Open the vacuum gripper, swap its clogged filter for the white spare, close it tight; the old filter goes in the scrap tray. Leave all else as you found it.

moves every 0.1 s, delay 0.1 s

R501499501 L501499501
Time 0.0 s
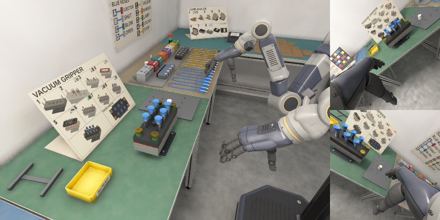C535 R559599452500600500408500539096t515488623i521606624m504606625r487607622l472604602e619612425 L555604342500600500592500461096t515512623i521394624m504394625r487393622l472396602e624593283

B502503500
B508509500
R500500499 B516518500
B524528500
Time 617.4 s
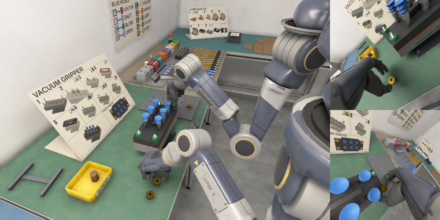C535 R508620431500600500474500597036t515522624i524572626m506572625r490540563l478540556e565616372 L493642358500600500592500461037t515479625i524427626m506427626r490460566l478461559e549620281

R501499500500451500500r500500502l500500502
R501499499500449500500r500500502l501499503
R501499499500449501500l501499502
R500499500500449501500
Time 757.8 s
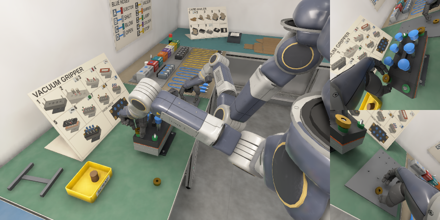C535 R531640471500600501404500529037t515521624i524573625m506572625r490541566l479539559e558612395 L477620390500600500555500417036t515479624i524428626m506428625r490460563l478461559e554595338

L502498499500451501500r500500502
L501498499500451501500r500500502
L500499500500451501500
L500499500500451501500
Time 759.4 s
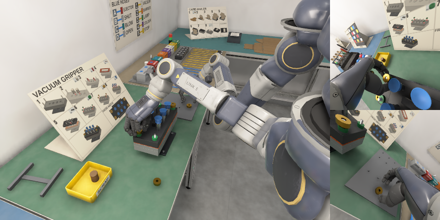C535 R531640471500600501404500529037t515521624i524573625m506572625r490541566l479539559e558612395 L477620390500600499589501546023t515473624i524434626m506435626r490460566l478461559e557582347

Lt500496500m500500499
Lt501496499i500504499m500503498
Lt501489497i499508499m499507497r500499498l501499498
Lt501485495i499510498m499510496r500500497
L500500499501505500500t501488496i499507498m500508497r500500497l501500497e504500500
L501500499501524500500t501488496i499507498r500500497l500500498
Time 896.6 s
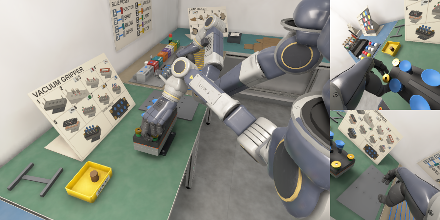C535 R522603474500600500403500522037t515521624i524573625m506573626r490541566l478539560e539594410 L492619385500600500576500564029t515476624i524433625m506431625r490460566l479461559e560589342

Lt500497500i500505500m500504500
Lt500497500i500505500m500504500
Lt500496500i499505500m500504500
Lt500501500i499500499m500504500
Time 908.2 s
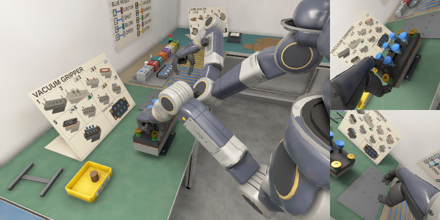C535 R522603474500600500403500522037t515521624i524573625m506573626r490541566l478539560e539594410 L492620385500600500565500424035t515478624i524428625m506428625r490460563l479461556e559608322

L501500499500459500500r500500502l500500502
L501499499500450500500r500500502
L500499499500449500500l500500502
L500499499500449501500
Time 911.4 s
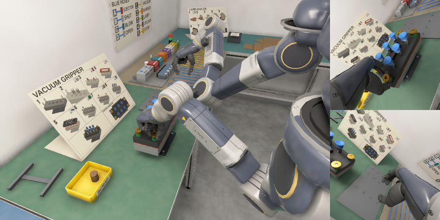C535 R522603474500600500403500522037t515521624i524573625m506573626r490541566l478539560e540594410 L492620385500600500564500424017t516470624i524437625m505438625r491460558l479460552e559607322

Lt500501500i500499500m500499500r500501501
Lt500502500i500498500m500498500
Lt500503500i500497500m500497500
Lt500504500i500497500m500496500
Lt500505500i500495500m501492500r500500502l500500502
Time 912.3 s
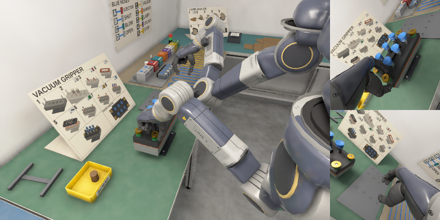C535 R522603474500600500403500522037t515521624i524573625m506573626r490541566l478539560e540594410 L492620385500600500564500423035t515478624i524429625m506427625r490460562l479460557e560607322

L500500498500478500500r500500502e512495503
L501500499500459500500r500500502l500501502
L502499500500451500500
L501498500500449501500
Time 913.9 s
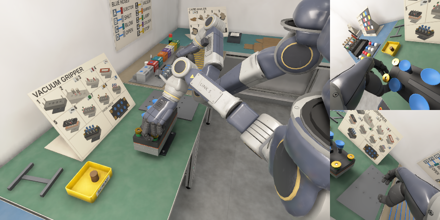C535 R522603474500600500403500522037t515521624i524573625m506573626r490541566l478539560e539594410 L492620385500600499577500564028t515475624i524433626m506432625r490460566l479461560e562586343

Lt500497501i500506500m500505500
Lt500496500i500501500m500505500
Lt500494500m500500499
Lt500496499i499504499m500502499
Lt500490497i498509498m500506498r500500498l500500498
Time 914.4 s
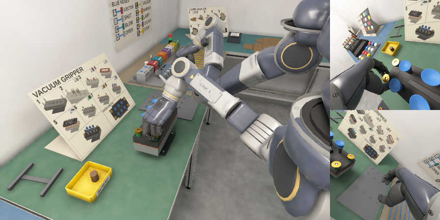C535 R521603473500600500403500522037t515521624i524573625m506573626r490541566l478539560e539594410 L492620385500600499577500564021t516472625i524436626m506435626r490460566l479461560e562587343

Lt501486496i498511497m499509497r500500497l501500497
L501500499500503500500t501486496
L501500499500522500500t501484495i498510497m500508497r500500497l501499497
L501500499501541500500r500500497
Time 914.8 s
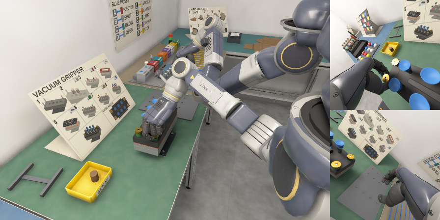C535 R521603474500600500403500522037t515521624i524573625m506573626r490541566l478539560e539594410 L492620385500600499581500559018t515470624i524438626m506437625r490460563l479461557e562587343

L501500498501549500500t501482494i498511496m500509496l500500498e513528469
L501500499500551500500t501481494r500500497l500500498
L501500499500552500500i498512496l500500498
L501500499500552500500r500499497l500500498
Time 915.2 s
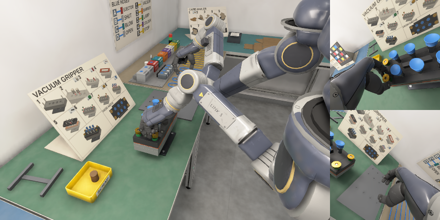C535 R522603473500600500403500522037t515521624i524573625m506573626r490541566l478539560e539594410 L492620385500600499599499488018t516470624i524438625m506437625r491460560l479460554e567599330

L501500499501551500500
L501500499501547500500l500499498
L500500499501529501500r499499499e489504499
L500500499501510501500
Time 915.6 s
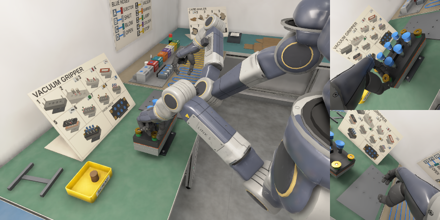C535 R521603473500600500403500522037t515521624i524573625m506573626r490541566l478539560e540594410 L492620385500600500567500426018t515470624i524438625m506437625r491459557l479459552e562606323

L501500499500502500500
Lr500499499l500499499
hold
Lt500486496i499508498m500506498
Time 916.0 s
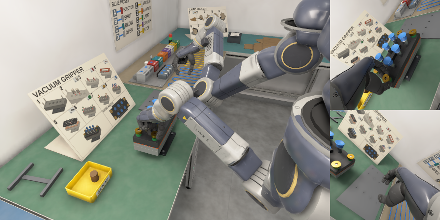C535 R522603474500600500403500522037t515521624i524573625m506573626r490541566l478539560e540594410 L492620385500600500564500423018t515470624i524438625m506437625r490458556l478458551e561606323

Lt500495499i500503499m500502499l500501500
Lt500501500i500499500m500499500r500501501l500501501
Lt500502500i500498500m500498500
Lt500503500i499497500m500497500
Lt500504500i499496500m500496500
L500499498t500506500i500492500m500493500r500501502l500500501
Lt500504500m500495500r500501506l501501505
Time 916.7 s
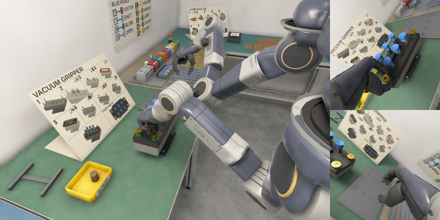C535 R522603474500600500403500522037t515521624i524573625m506573626r490541566l478539560e539594410 L492620385500600500564500423027t515475625i523433626m506432625r490459557l478459551e561606323

Ll500501504
Li500499500
L501499499500496500500r500500502l500500502
L501500499500478500500r500500502
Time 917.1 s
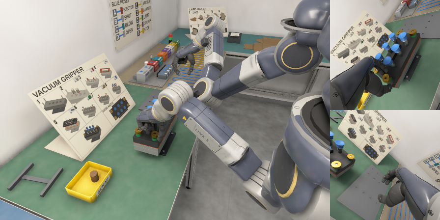C535 R522603474500600500403500522037t515521624i524573625m506573626r490541566l478539560e539594410 L492620385500600500565500424035t515478624i524428626m506428625r490460563l478460556e561606323

L501500499500459500500r500500502
L501499499500451500500r500500502l501501503
L501499499500449500500
L500499499500448501500l500500501
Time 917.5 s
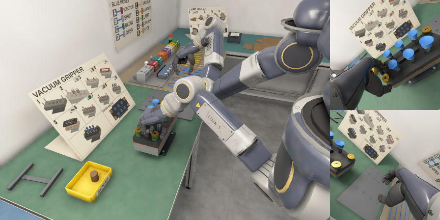C535 R522603473500600500403500522037t515521624i524573625m506573626r490541566l478539560e539594410 L492620385501600500597499474035t515478624i524428626m506428625r490460565l479461559e566603326

L500499499499448501500e499470532
L500499499499448500500
L500498499500452500500
L500498498500471501500l501500501
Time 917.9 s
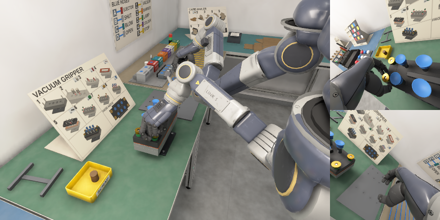C535 R522603474500600500403500522037t515521624i524573625m506573626r490541566l478539560e539594410 L492620385501600500586500551035t515478624i524428626m506428625r490460566l478461559e566591338

hold
L501499498500499500500
hold
Lt500495500i500505500m501503501
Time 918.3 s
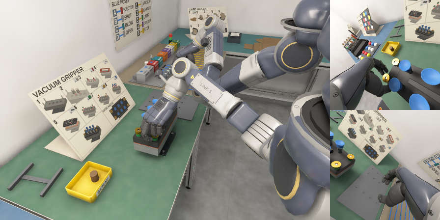C535 R522603473500600500403500522037t515521624i524573625m506573626r490541566l478539560e539594410 L492620385500600500577500564035t515478624i524428626m506428625r490460566l479461560e563586343

L500500499i500506500m501504501
Lt500495500i500506500m500505500
Lt500495500i500506500m500506500
Lt500496500i500506500m500506500
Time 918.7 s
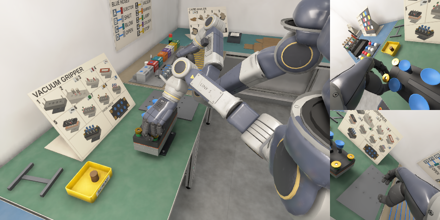C535 R522603474500600500403500522037t515521624i524573625m506573626r490541566l478539560e540594410 L492620385500600500577500564025t515473624i524434626m506433626r490460566l479461560e563586343

Lt500495500i500502500m500506500
Lt500496499i499503499m500502499
Lt501488496i499507497m499505497r500500498l500500498
Lt501486495i499508497m499506496r500500497
Lr500500497l500500497
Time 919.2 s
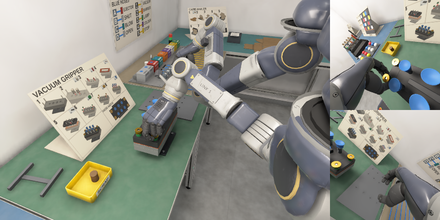C535 R522603474500600500403500522037t515521624i524573625m506573626r490541566l478539560e539594410 L492620385500600500577500564019t515470624i524437625m506436625r490460565l479461559e563586343

L501499499500503500500t501486496i499509498m500507497r500500497
L501499499500521500500r500500497l501500498
L501499498500541500500t501486496r500500497l501499498e517524475
L501499498500550500500
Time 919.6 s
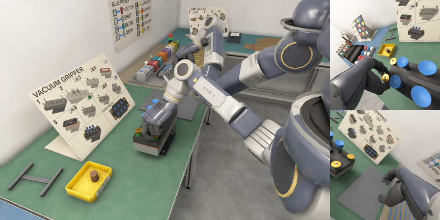C535 R521603474500600500403500522037t515521624i524573625m506573626r490541566l478539560e539594410 L492620385500600499589500545018t515470624i525438626m506436625r490460561l479460556e564589340

L501500499500551500500t501484495i498509497m500508497r500500497l500500498
L501500499500551500500t501482494i497511496m500509497l500500498
L501500499501551500500t501481494m500510497r500499498l500500498
L501500499501551500500l500499498
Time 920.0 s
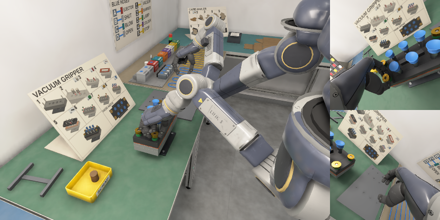C535 R522603473500600500403500522037t515521624i524573625m506573626r490541566l478539560e539594410 L492620385500600499595500469018t516470624i524438625m506436625r491460558l479460553e568601328

L501500499500548500500r499499499e484509495
L500499499500530500500r499499499
hold
L501500499
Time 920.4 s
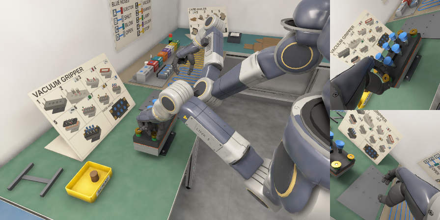C535 R521603473500600500403500522037t515521624i524573625m506573626r490541566l478539560e540594410 L492620385500600500564500424018t516470624i523438625m506437625r490459557l479459552e562605324

L501500499501500500500i499510497r500499499l500499499
hold
L501499499500500500500
hold
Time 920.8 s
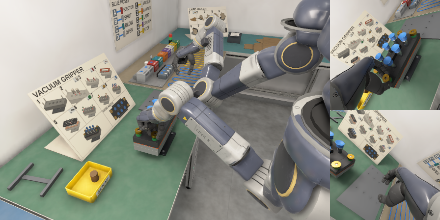C535 R522603473500600500403500522037t515521624i524573625m506573626r490541566l478539560e540594410 L492620385499600500564501423017t516470624i524438625m506437625r490458556l478458551e562606324

Lt500485496i498507498m500507498
Lt500495499i499502499m500502499
Lt500501500i500499500m500499500
Lt500502500i500498500m500498500
Lt500503500i500497500m500497500
Lt500504500i500496500m500496500
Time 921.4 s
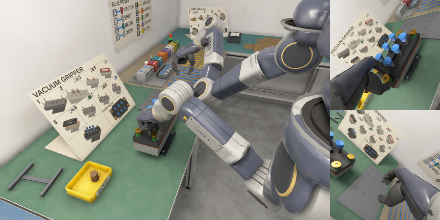C535 R522603474500600500403500522037t515521624i524573625m506573626r490541566l478539560e539594410 L492620385500600500564500423022t515473624i524436625m506435626r490458556l478458551e562605324

Lt500506500i500492500m500494500r500500503l500502504
L500500498t500504500r500501504l500501503
Lr500500505l501502505
Lr500500504l500500503
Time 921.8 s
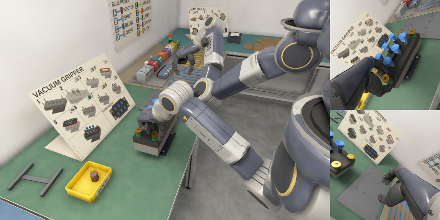C535 R522603474500600500403500522037t515521624i524573625m506573626r490541566l478539560e539594410 L492620385500600500564500423034t515478624i524428625m506429626r490458559l478459554e562606324

L500499499500497500500r500500504l500500503
L501500499500478500500r500500502l500500502
L501500499500459500500r500500502
L501499499500451500500l500500501
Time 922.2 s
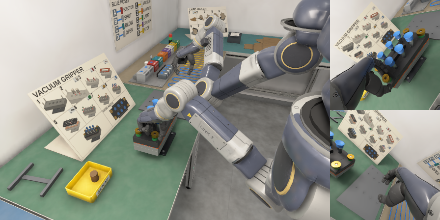C535 R521603473500600500403500522037t515521624i524573625m506573626r490541566l478539560e539594410 L492620385500600500580500440035t515478624i524428625m506428626r490458563l478460558e564605324

L501499499500449500500r500501501l500500501
L500499499500448501500r500501501e506474527
L499498499499448501500r500501502l501501501
L500498499499449500500r500501501
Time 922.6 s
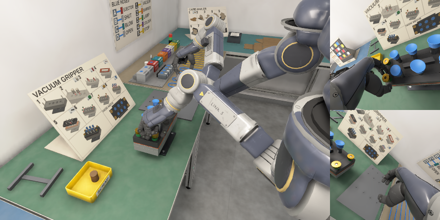C535 R522603474500600500403500522037t515521624i524573625m506573626r490541566l478539560e540594410 L492620385501600500599499514035t515478624i524428625m506428626r490459565l478460559e569597331

L500498499500452501500
L500498499500470501500
hold
hold
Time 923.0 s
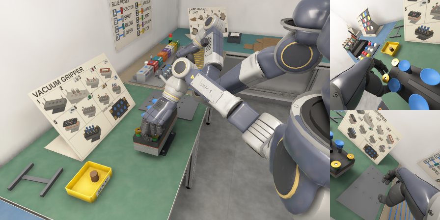C535 R521603474500600500403500522037t515521624i524573625m506573626r490541566l478539560e539594410 L491620385500600499576501564035t515478624i524428625m506428626r490460566l479461559e563586343

hold
Lt500496500i500505500m500505500
Lt500495500m500506500
Lt500495500i500506500m500506500
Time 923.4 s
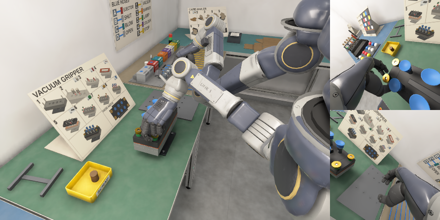C535 R522603473500600500403500522037t515521624i524573625m506573626r490541566l478539560e540594410 L492620385500600500577500564031t515476624i524430626m506431626r490460566l479461559e563586343

Lt500496500i500506500m500506500
Lt500496500i500506500m500506500
Lt500496500i500506500m500501499
L501500499500503500500t500499500i500501500m500503499
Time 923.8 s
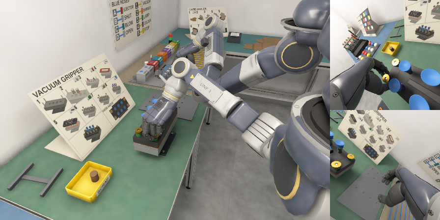C535 R522603473500600500403500522037t515521624i524573625m506573626r490541566l478539560e540594410 L491620385500600500577500564021t515472625i524437626m506436626r490460566l479461559e563586343

L502500499500522500500t500492498i499504499m500506498r500500499l500500499e511512488
L502500499500541500500t501485495i498507497m500510496r500500497l500500497
L501500498500549500500t501482494i498509496m500511495
L501500498500552500500t500482494i498510496m500511495r500500497l501499497
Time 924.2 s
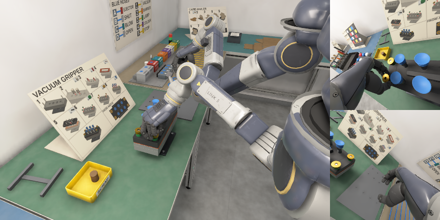C535 R522603474500600500403500522037t515521624i524573625m506573626r490541566l478539560e540594410 L492620385500600499596500528018t517470624i524438626m506437626r490460564l479461557e567591338

L501500498500552500500r500500497e502523474
L501500499501551500500l501499498
L501500499501551500500r500500497l500500498
L501500498501548500500
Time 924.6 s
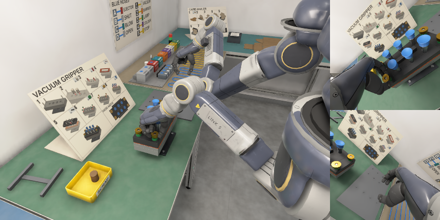C535 R522603473500600500403500522037t515521624i524573625m506573626r490541566l478539560e539594410 L492620385500600499587499452017t517470624i523438625m506437625r490460561l479460555e568602326

L501499498501530501500t499482494r500499497l500500498
hold
L501499499500502500500t498485495i499508498m500509497r500499498l500499498
Lt497488496i499506498m500507497r500499498
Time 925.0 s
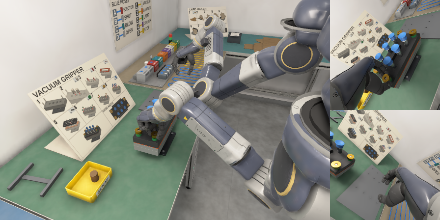C535 R521603474500600500403500522037t515521624i524573625m506573626r490541566l478539560e540594410 L492620385499600500564501423017t517470624i523438625m506437625r490459558l479460552e562605324

Ll500499499
Lt499491498i499504499m500506498
Lt500497500i500501500m500502500r500500501
Lt501500500i500499500m500499500l500501501
L500500498t501502500i500498500m500498500
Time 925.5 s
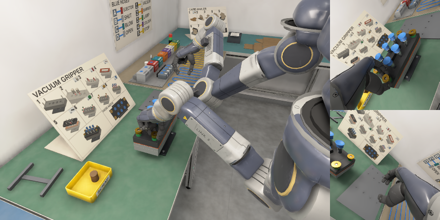C535 R522603474500600500403500522037t515521624i524573625m506573626r490541566l478539560e540594410 L492620385499600500564500423020t516472624i524437625m507436626r490459557l478459551e562605324

Lt500503500i500497500m500497500
Lt500504500i500496500m500496500
Lt500505500i500493500m500493500r500500503l500500503
Lt500504500i500494500m500495499r500501504l500501503
Lt499502500
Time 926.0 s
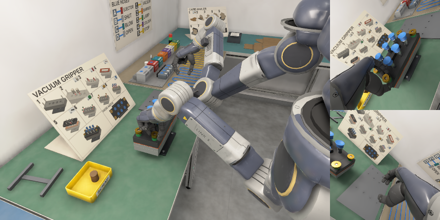C535 R522603474500600500403500522037t515521624i524573625m506573626r490541566l478539560e540594410 L492620385500600500564500423030t516476624i524432625m507431626r490459558l478460553e562605324

Lr500502503l501502503
L501499499500496500500r500501503
L501499499500478500500l501501502e512494503
L501500499500459500500r500500502l500500502
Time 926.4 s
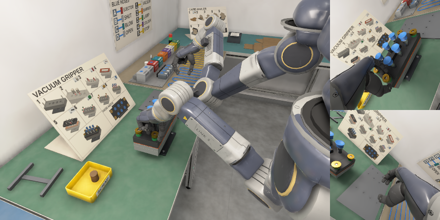C535 R522603474500600500403500522037t515521624i524573625m506573626r490541566l478539560e540594410 L492620385500600500566500425035t515478624i524428625m507428625r491461563l479462557e563605324

L501499499500450500500
L501499499500449500500r500500502
L501499500500449501500l500499501
L500499499499448501500r499499501
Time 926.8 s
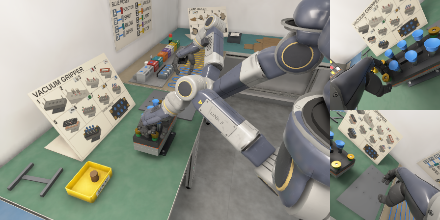C535 R522603474500600500403500522037t515521624i524573625m506573626r490541566l478539560e540594410 L492620385501600500599499484035t515478624i524428625m507428625r491461565l479462559e569599329

L500499499499448500500e489467534
L500498499500452501500
L500498499500471501500
hold
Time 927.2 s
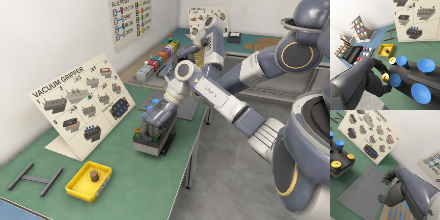C535 R522603474500600500403500522037t515521624i524573625m506573626r490541566l478539560e540594410 L492620385500600500582500558035t515478624i524428625m507428625r490460566l478461559e565586342

L501499498500499500500
hold
hold
Lt500496500i500504500m500504500
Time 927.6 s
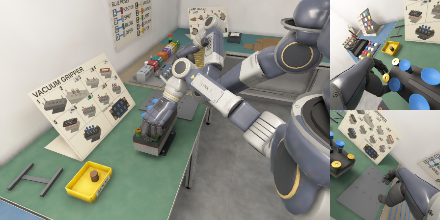C535 R522603473500600500403500522037t515521624i524573625m506573626r490541566l478539560e540594410 L492620385500600499577501564035t515478624i524428625m507428625r490460566l478461559e564585344

Lt500495500i500505500
L500499499t500495500i500505500m500504500
Lt500496500i500505500m500504500
Lt500496500i500505500m500504500
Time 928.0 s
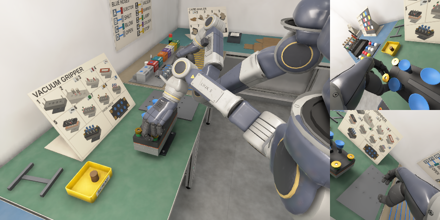C535 R522603474500600500403500522037t515521624i524573625m506573626r490541566l478539560e540594410 L492620385500600499577501564026t515474624i524433625m507432625r490460566l478461559e564585344

Lt500496500i500505500m500504500
L501500498500503500500t500501500i500500499m500505500
L501500499500522499500t500493498i499504499m500502499r500500499
L501500499500541499500t501485496i499507498m499505498r500500497l501500498e518524475
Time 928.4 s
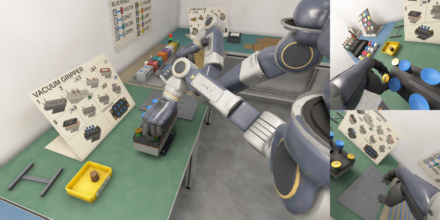C535 R522603474500600500403500522037t515521624i524573625m506573626r490541566l478539560e540594410 L492620385500600499578501563021t515472625i524436626m507436625r490460566l478461559e564585343

L501500498501549500500t501479493i498510497m499507496
L501500498501551500500t501481494m499508497r500500497l501500497
L500500498500551500500t501481494i498511497m500509497r500500497
L500500498500551501500t500482494l501500498e495519481
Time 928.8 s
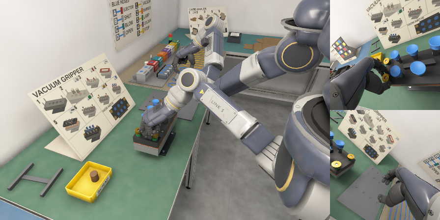C535 R522603473500600500403500522037t515521624i524573625m506573626r490541566l478539560e540594410 L492620385501600500600499498018t516469624i523437625m506436625r490460563l479461557e570597331

L500500498501551500500r500500497l500500498
L500500498501548500500
L500500499501530500500t500481494r500499497l500499498
L500500499500510500500
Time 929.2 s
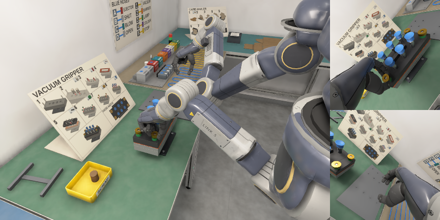C535 R522603473500600500403500522037t515521624i524573625m506573626r490541566l478539560e539594410 L492620385500600500571500429018t516470624i523438625m506436625r490460560l479461554e565604325

hold
Lr500499498l500499498
Lt500485496i499507498m500506498r500499499
Lt500495499i500502499m500502499r499500500l501500500
Lt500501500i500499500m500499500r500501501l500501501
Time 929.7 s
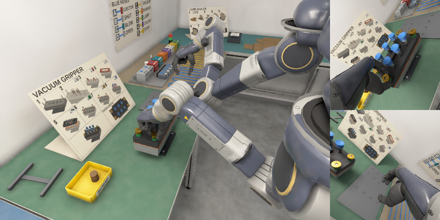C535 R522603474500600500403500522037t515521624i524573625m506573626r490541566l478539560e539594410 L492620385499600500564500423019t515471624i524438625m506436625r490459557l479459552e564604325

Lt500502500i500498500m500498500
Lt500503500i500497500m500497500l500500501
Lt500503500i500496500m500496500
Lt500506500i500493500m500494500r500500503l500500502
Li500494500r500501504
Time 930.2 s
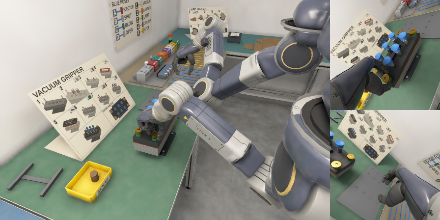C535 R522603474500600500403500522037t515521624i524573625m506573626r490541566l478539560e539594410 L492620385500600500564500424027t515475625i524433625m506432625r490460558l478460553e563604325

Lt500503500l501502503
Lr500500502l501502503
L500499499500497500500r500500502l501501503
L500500499500478500500r500500502
